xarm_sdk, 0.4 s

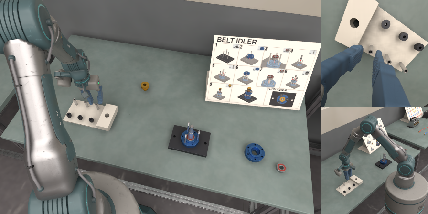R 488 217 74, 0 0 -100, -26 97 0, 26. Base. Camera -24 -268 938, 53 17 -83, 27 -96 -3
arm.set_servo_cartesian([487.6, 216.9, 73.6, -179.9, -0.3, -165.1])
arm.set_gripper_position(244)
base.move(0.0, 0.0, 0.0)

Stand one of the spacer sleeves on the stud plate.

arm.set_servo_cartesian([487.6, 215.2, 67.7, -179.8, -0.3, -165.1])
